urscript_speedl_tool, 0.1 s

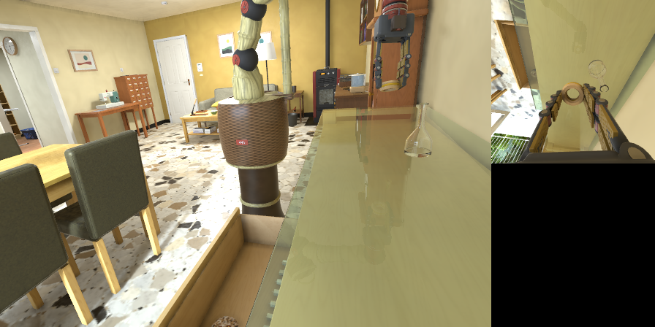R 410 82 781, -15 94 -31, 98 9 -19, 45. Camera 784, -4 35 94, 99 11 0

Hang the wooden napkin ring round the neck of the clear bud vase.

speedl(in_tool([0.014, 0.204, 0.006, 0.00, 0.00, 0.00]), a=5)
rq_move(187)
